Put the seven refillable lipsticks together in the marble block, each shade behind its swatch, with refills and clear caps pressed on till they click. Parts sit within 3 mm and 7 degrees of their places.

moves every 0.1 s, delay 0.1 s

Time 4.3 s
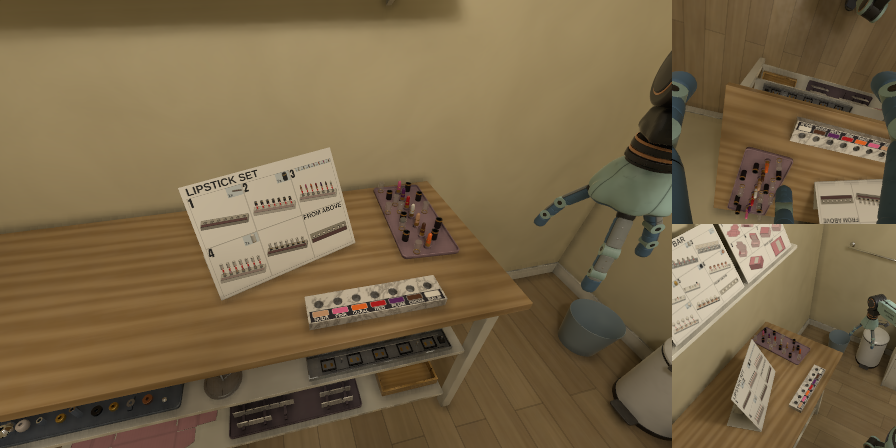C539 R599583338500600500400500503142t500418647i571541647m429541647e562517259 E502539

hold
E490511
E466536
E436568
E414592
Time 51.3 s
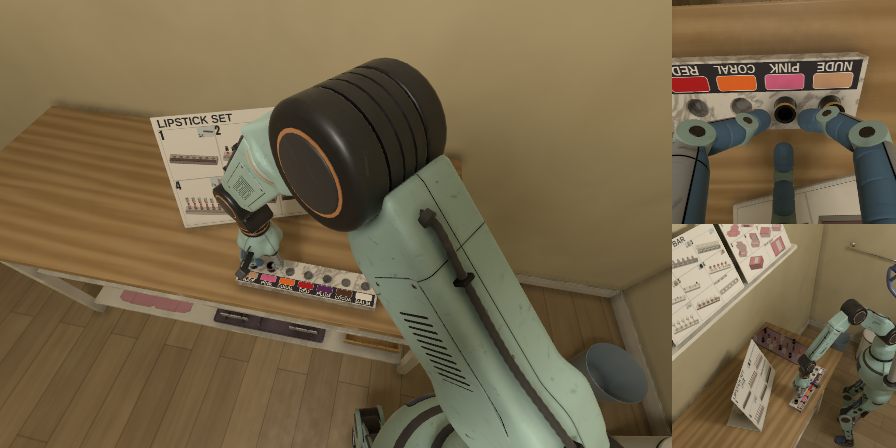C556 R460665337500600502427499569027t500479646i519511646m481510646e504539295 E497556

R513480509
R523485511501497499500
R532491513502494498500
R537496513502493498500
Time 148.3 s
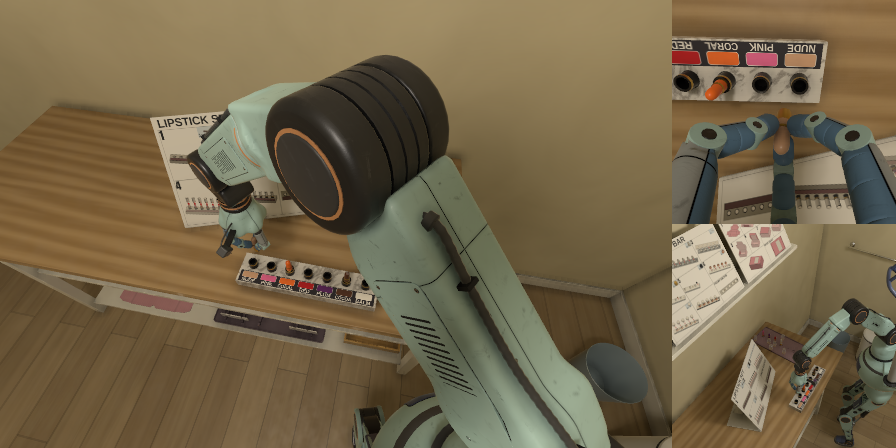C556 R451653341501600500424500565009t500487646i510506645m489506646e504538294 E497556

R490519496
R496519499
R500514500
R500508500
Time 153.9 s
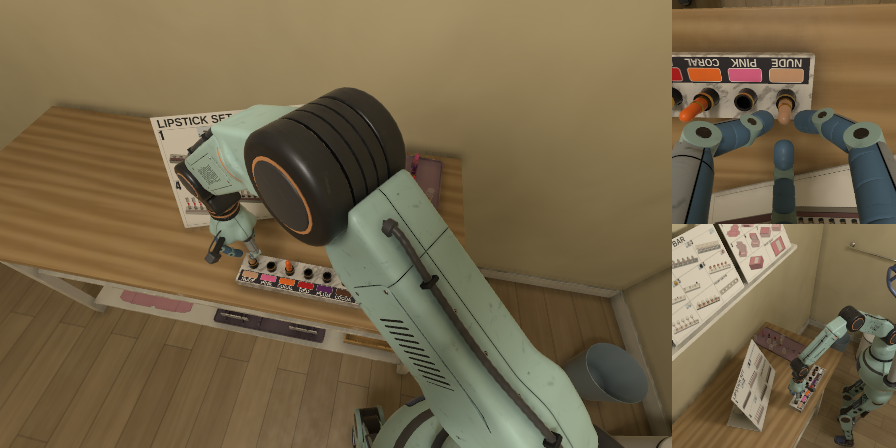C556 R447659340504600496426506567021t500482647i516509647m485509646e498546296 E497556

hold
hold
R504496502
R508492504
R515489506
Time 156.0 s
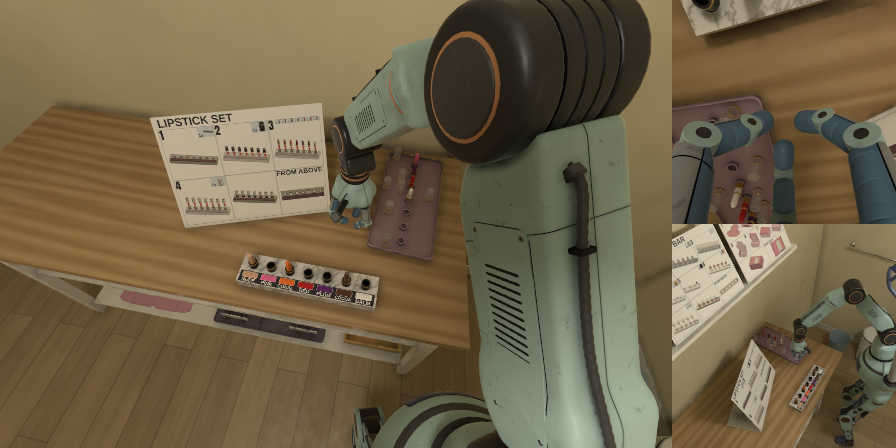C556 R513653358502600498443503582021t500482647i516509647m485509646e533530301 E497556

R540500517500509499500
R539501519501510500500
R539501520501511500500
R538500520501511500500
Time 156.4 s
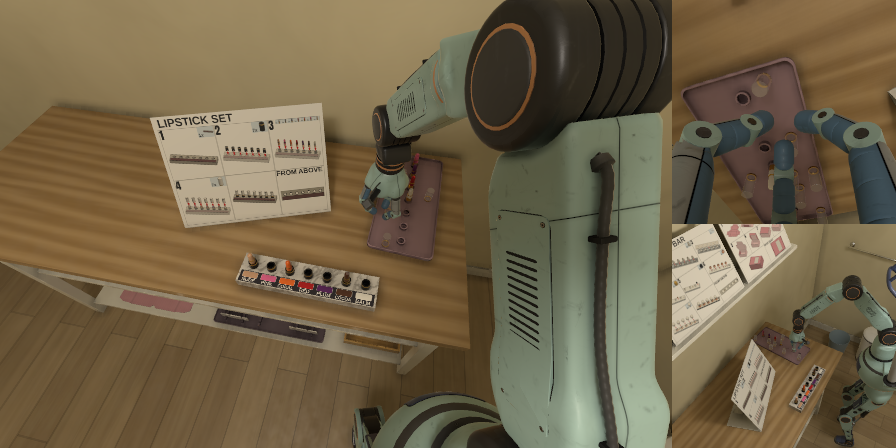C556 R530653365501600498454502589021t500482647i516509647m485509646e542531304 E497556

R537500520501510500500
R537500521501510500500
R534500524501510500500
R525501530501507500500
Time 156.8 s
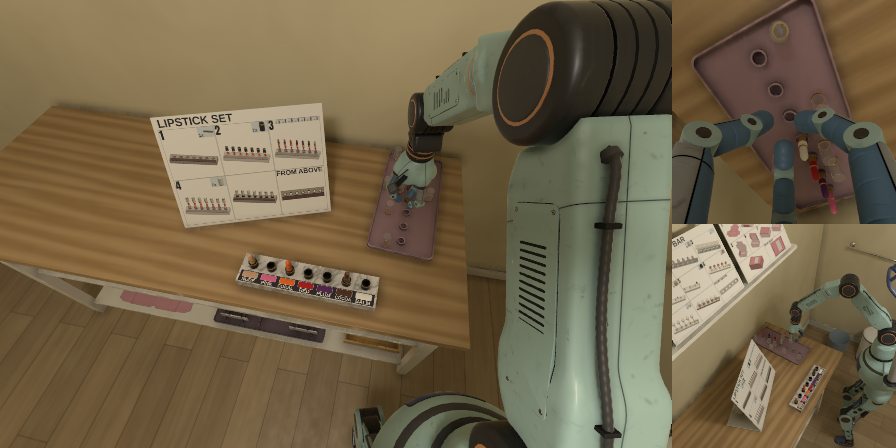C556 R547653374500600499469501595021t500482647i516509647m485509646e549534309 E497556

R516502535501504500500
R508504537
R503507536
R500514525
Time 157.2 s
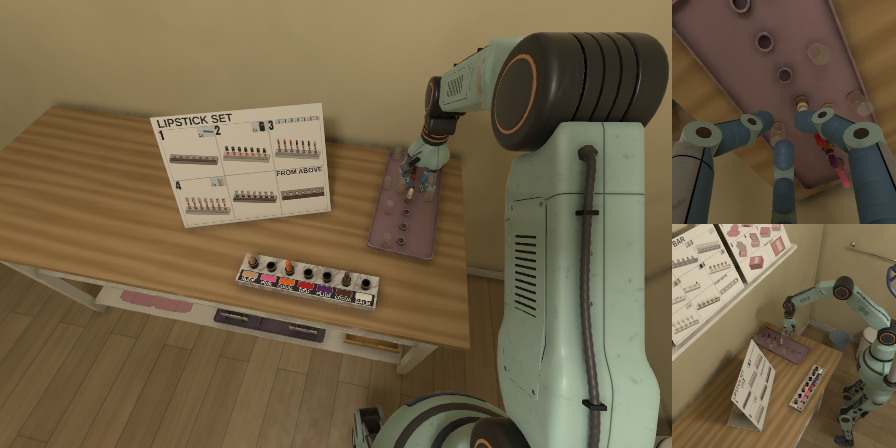C556 R555654389500600499476501597021t500482647i516509647m485509646e553544316 E497556

R499519512
R499519504
R500515501
R500508500
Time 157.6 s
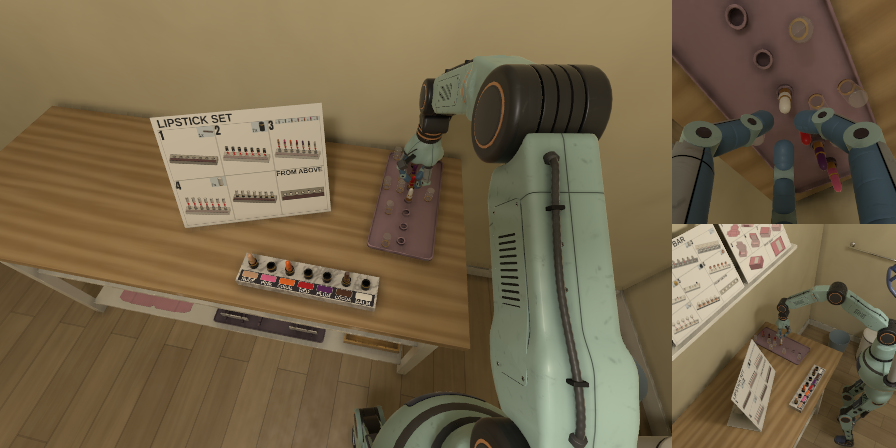C556 R555661396500600499476501597021t500482647i516509647m484509646e553553322 E497556

hold
hold
hold
R500504500
R500508500
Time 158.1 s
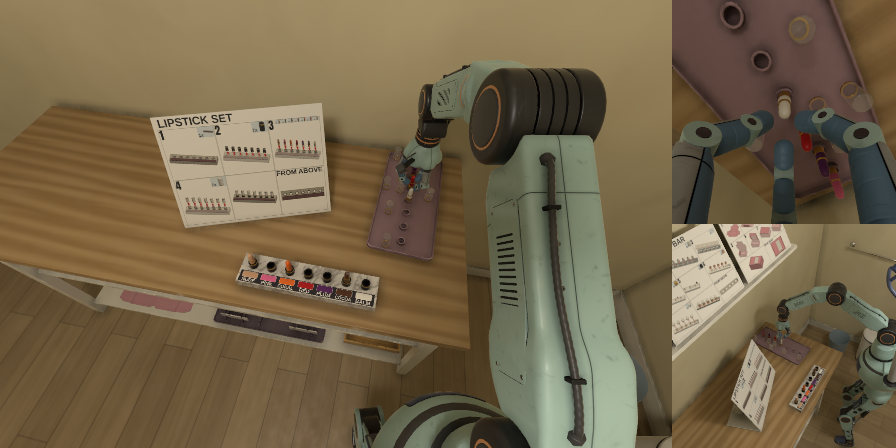C556 R555663396500600500476500597021t500482647i516509647m484509646e553554322 E497556

R500512500
R499514500
R499516500
R500517499
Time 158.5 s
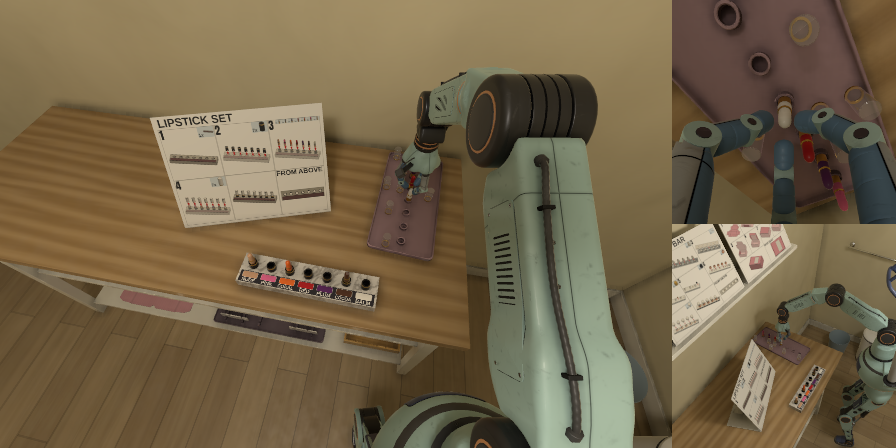C556 R555667396500600500476500597021t500482647i516509647m484509646e553557324 E497556

R500515499
R500512500
R500508500
R500504500
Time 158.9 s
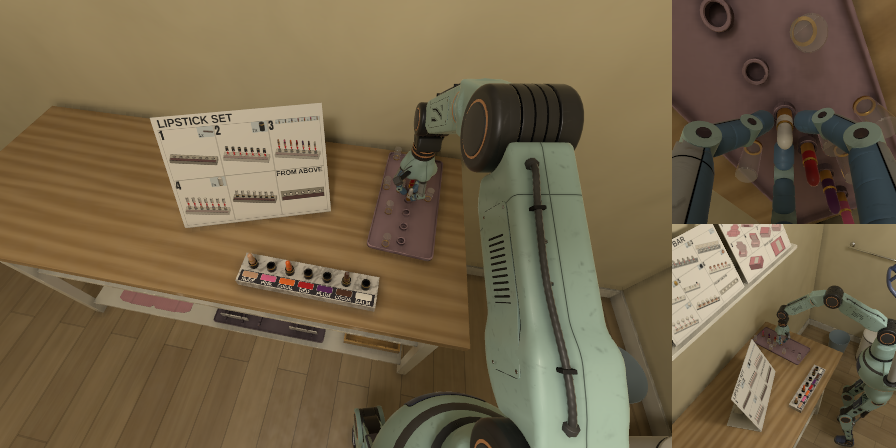C556 R555674396500600500476500597021t500482647i516509647m484509646e553561325 E497556

hold
hold
hold
Rt500506500i495497500m503498501
hold
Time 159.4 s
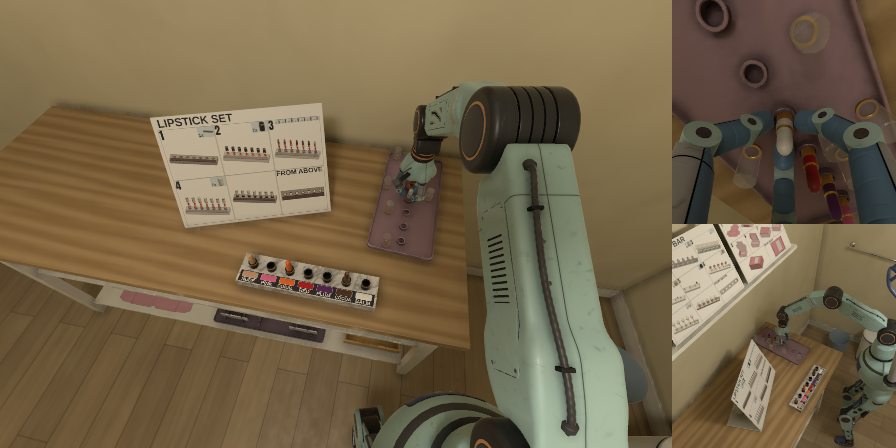C556 R555675396500600500476500597020t500482647i516509647m485509646e553561326 E497556

Rt500506500m504498500
Rt500506500i495497500m505497500
Rt500503498i496498498m504498498
Rt500509495i488493493m512493493
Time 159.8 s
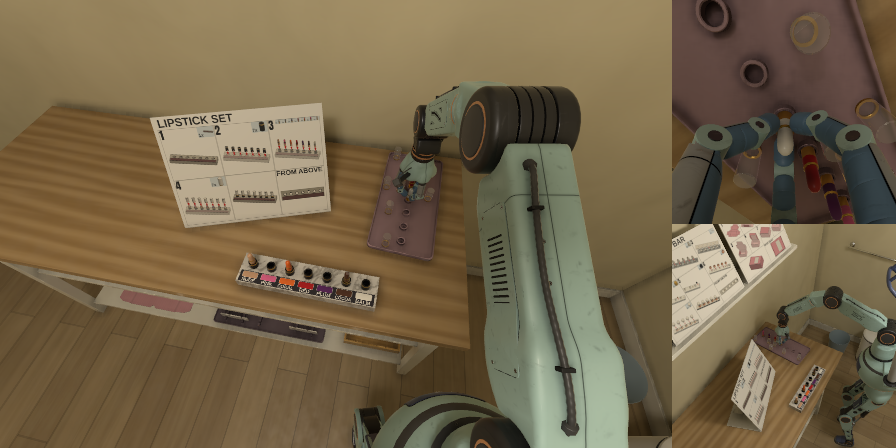C556 R555675396500600500476500597012t500488648i512507648m487507648e553561326 E497556

Rt500514491i481489487m519489487
Rt500516491i479488486m521488486
Rm520489487
hold
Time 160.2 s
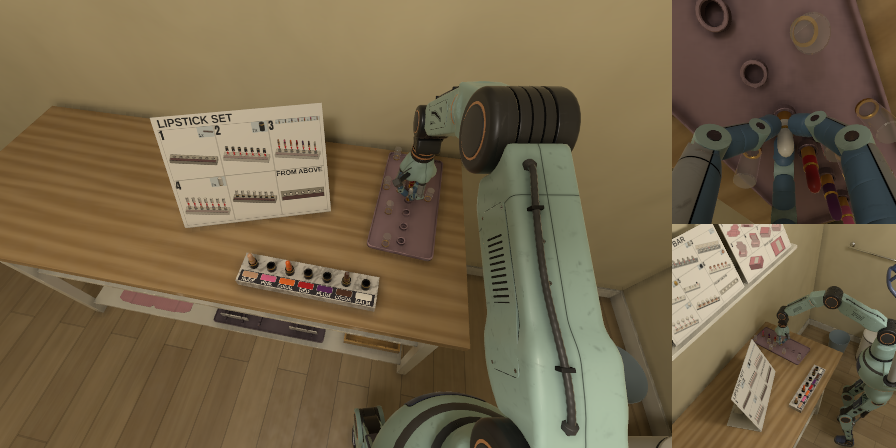C556 R555675396500600500476500597009t500489646i511506646m488507646e553561326 E497556

hold
R500494500
R500487500
R500479500
R500473500
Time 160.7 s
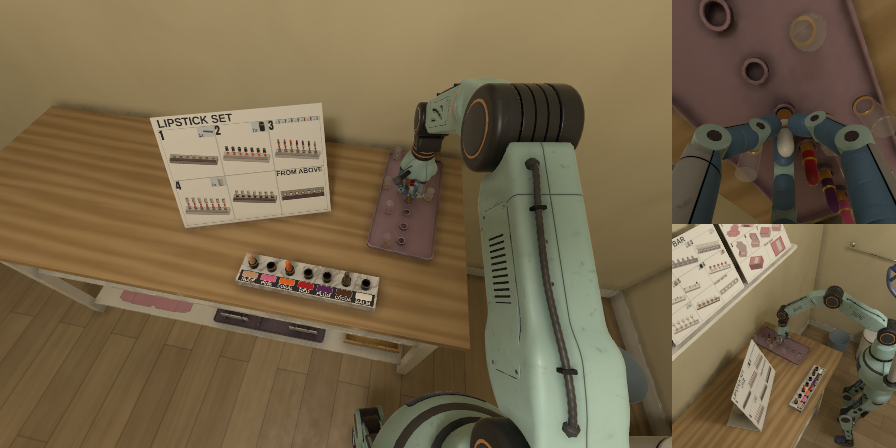C556 R555672396500600500476500597009t500489646i511506646m488507646e553559325 E497556

R499466500
R498462498
R493467493500498500500
R486476486500496500500
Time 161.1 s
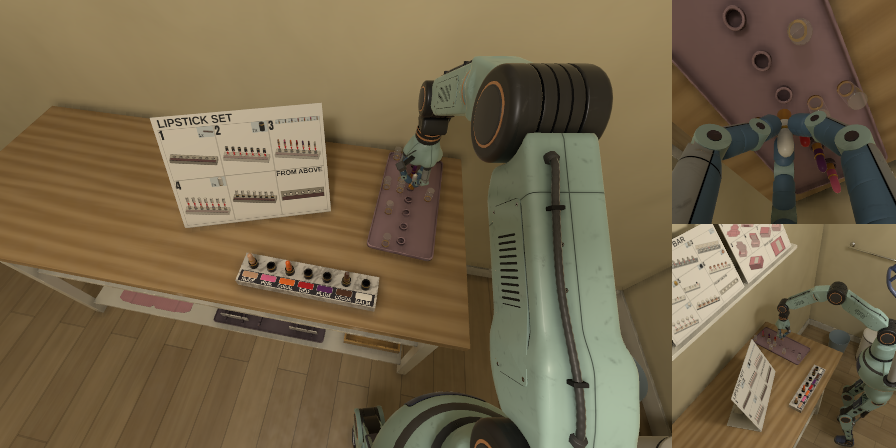C556 R554658396500600500476500597009t500489646i511506646m488507646e553551321 E497556

R478487478499494500500
R473495472499492500500
R470499469500491500500
R470500469500491500500
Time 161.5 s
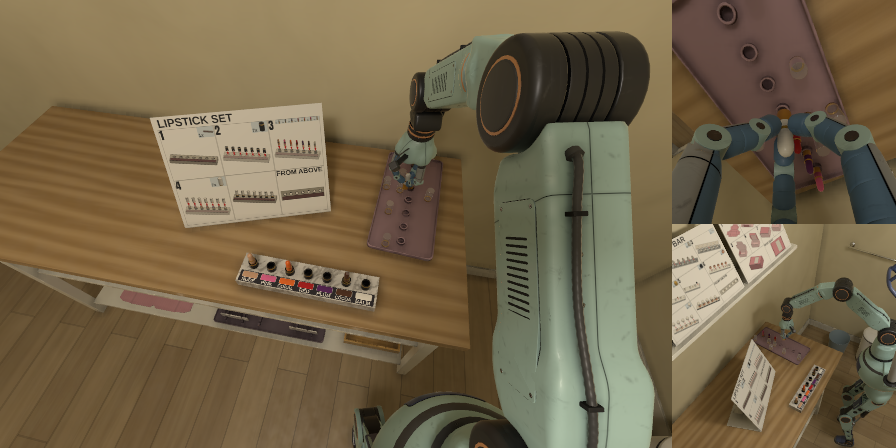C556 R546652387500600500468500595009t500489646i511506646m488507646e549541314 E497556

R469500468499491500500
R470500469499491500500
R469500469500491500500
R470500468500491500500
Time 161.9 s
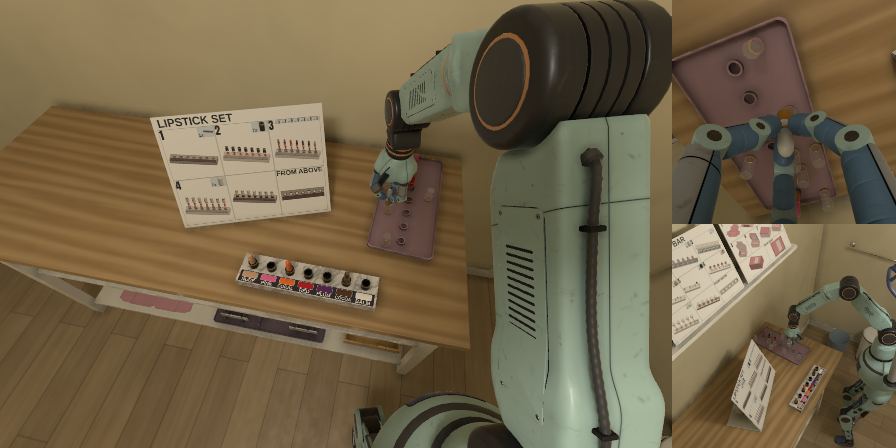C556 R532652373500600500455500589009t500489646i511506646m488507646e543533307 E497556

R474500467499491500500
R479500464499491501500
R487501462499491501500
R493502459499491500500
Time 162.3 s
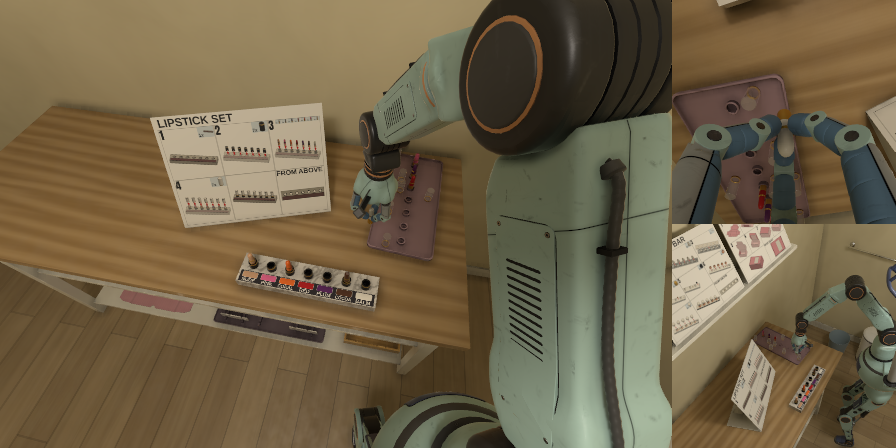C556 R521652358500600500443500582009t500489646i511506646m488507646e538527299 E497556

R497502457500491500500
R499501457500491500500
R500501457499492500500
R499503459499492500500
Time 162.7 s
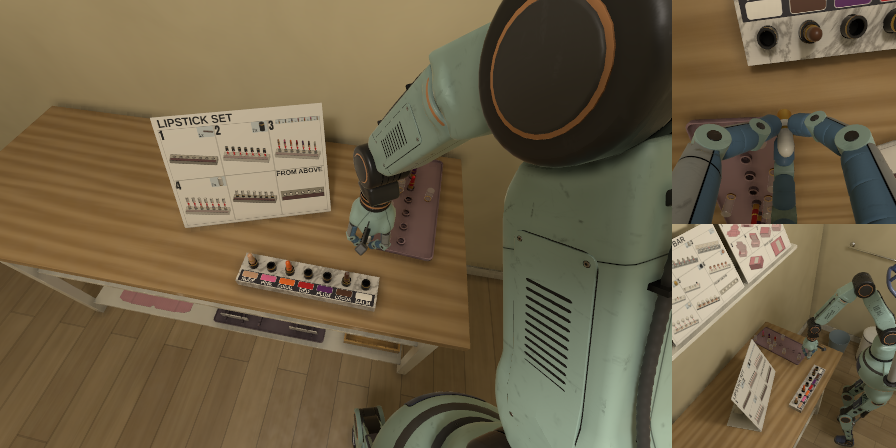C556 R519652340500600501432500573009t500489646i511506646m488507646e537520290 E497556

R499509468499494500500
R500516478499496500500
R500520489
R500519497
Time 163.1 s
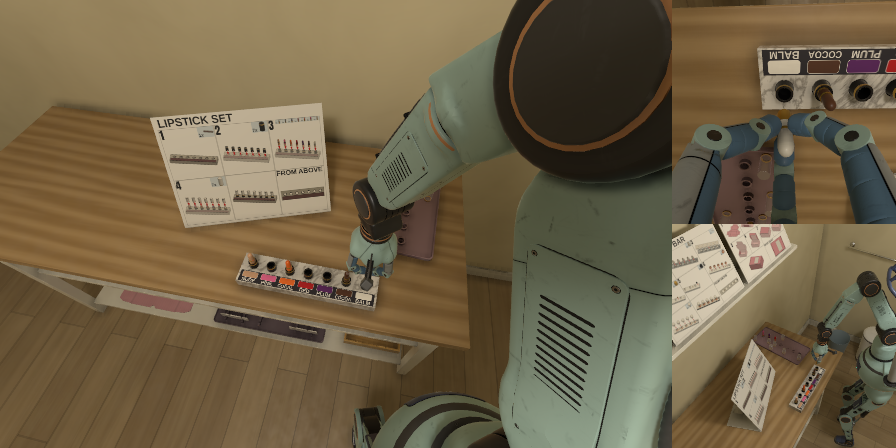C556 R519656326500600500426500567009t500489646i511506646m488507646e536518287 E497556

R500514500
R500509501i479490486m519488487
hold
hold
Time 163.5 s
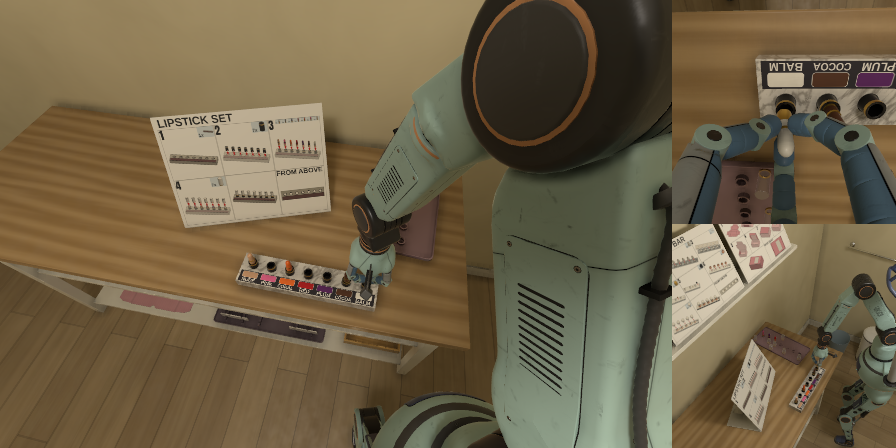C556 R519663325500600500426501567009t500489646i511506646m488507646e534521291 E497556

hold
hold
R500501500501500501500
R500503501501500502500
R500504502501500502500
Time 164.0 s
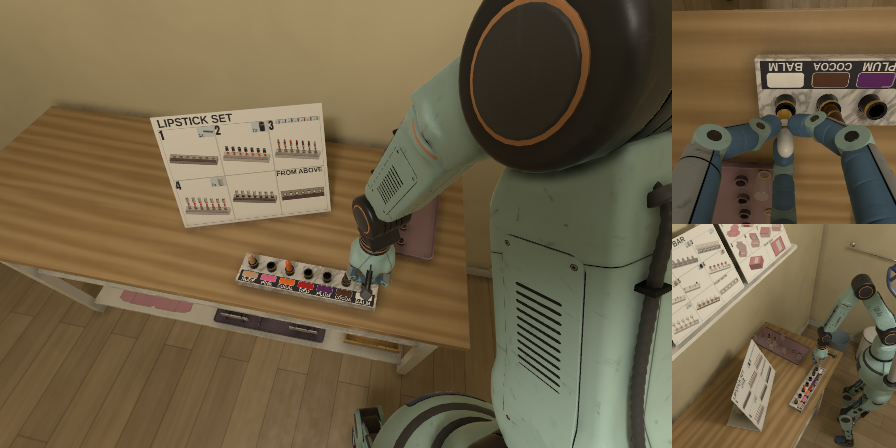C556 R519663325500600500426500567009t500489646i510506646m488506646e534521292 E497556

R500504501
R500504500
R499504499
R500504500
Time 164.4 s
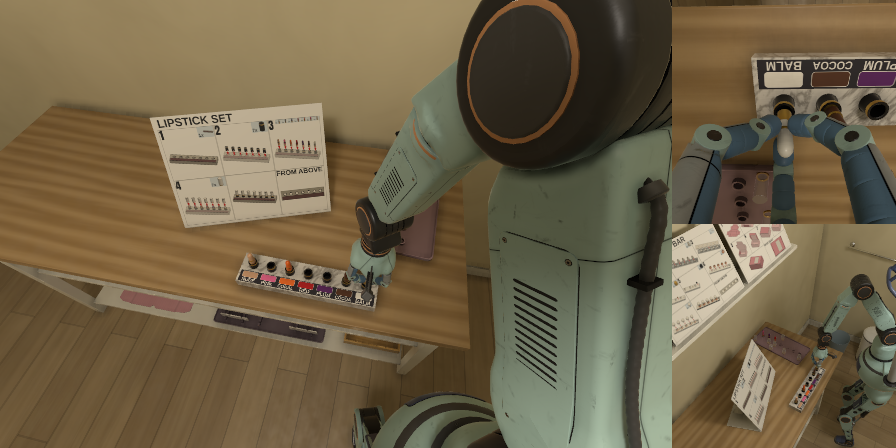C556 R518665325498600501426498567009t500489646i510506646m488506646e534522293 E497556

R500504500
R500503500
R500503500
R500504500
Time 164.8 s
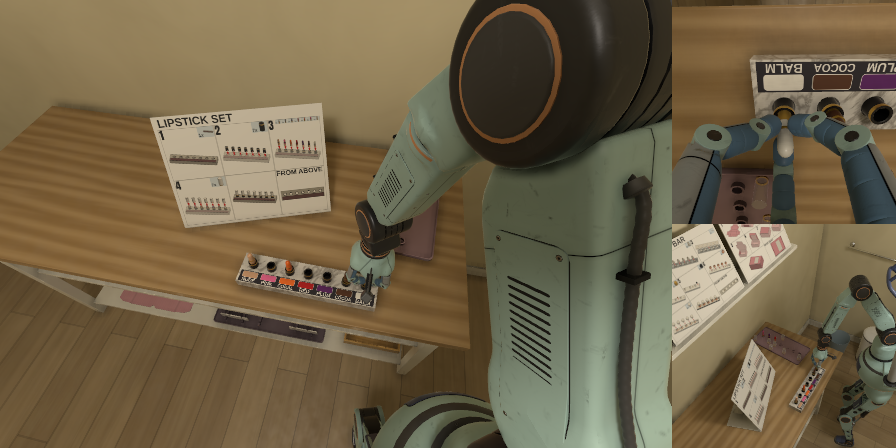C556 R518666325498600501426498567009t500489646i510506646m488506646e534523294 E497556

R500504500t500514492i480489486m520489487
R500504500
R500504500
R500504500
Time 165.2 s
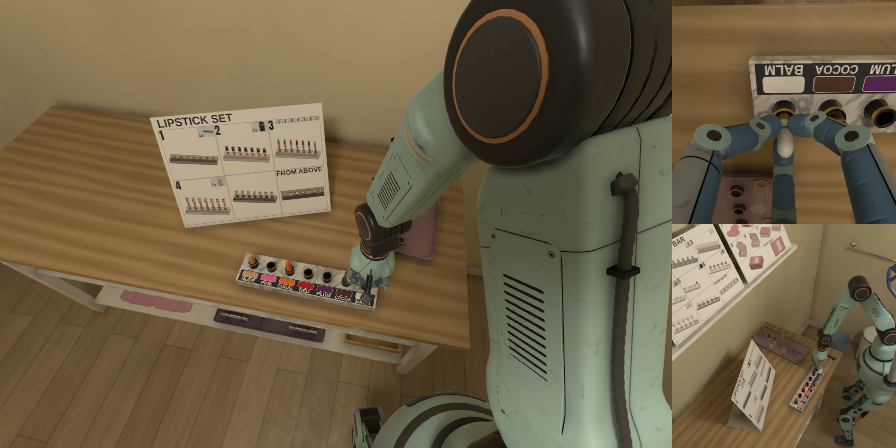C556 R518668325498600501426498567009t500489646i510506646m488506646e533525296 E497556

R500504500
R500504500
R500504500
R500504500
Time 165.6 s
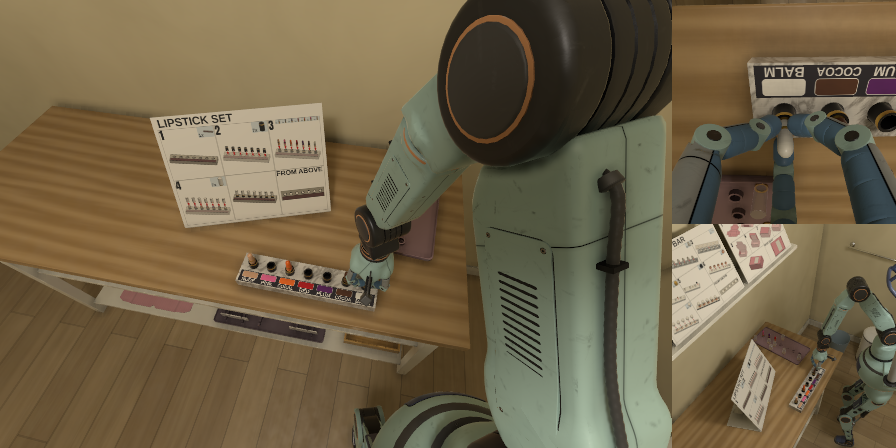C556 R518670325498600501426498567008t500489646i510506646m488506646e533526297 E497556

R500500500
hold
hold
hold
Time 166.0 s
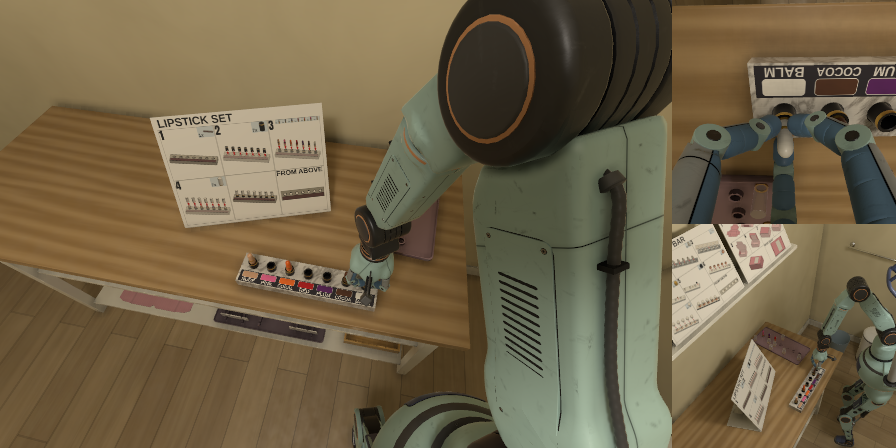C556 R518670325498600501426498567008t500489646i511506646m488506646e533525297 E497556

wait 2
Rt500511495i484492491m516492491
Rt500504498i494497497m506497497
Rt500499500i501500500m499500500
Rt500497500i503501500m497501500
Rt500496500i503502500m497502500
hold
Rm499501500
Rt500498500i501501500
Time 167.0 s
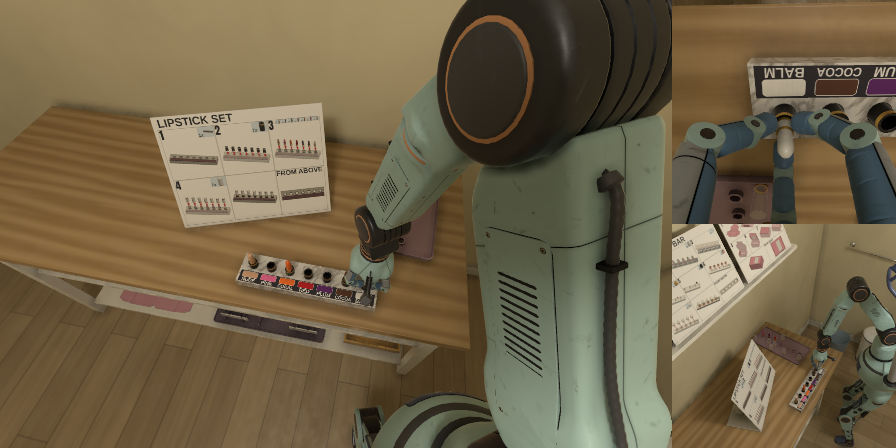C556 R518670325498600501426498567017t500484646i514508646m485508647e533526297 E497556

Ri501501500
R500499501t500498500i501501500m499501500
R500498501
R500496500
R500494499
R500490499
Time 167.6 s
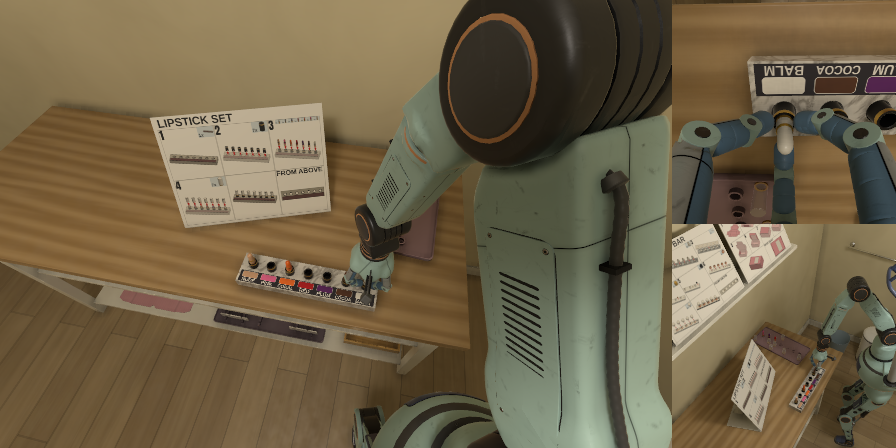C556 R518669325498600501426498567020t500482646i515509646m484509647e533525296 E497556

R500487500
R500485500
R500485500
R500486501
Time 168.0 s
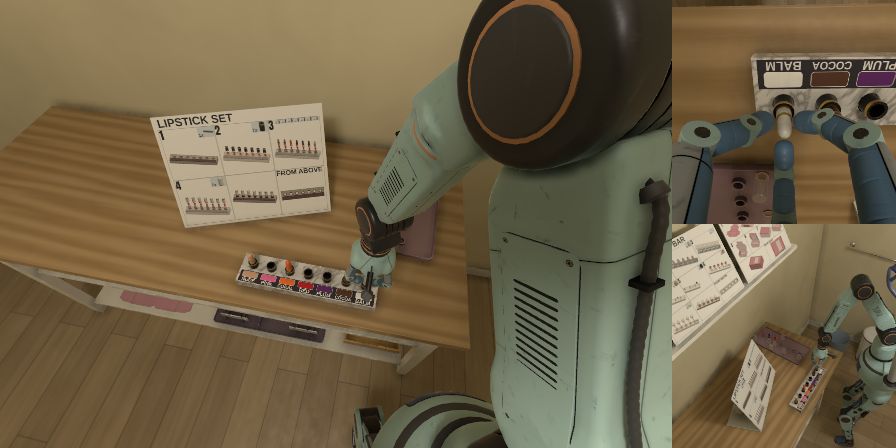C556 R518664325498600501426498567021t500482646i515509646m484509647e535522292 E497556

R500489500
hold
R500499500
hold
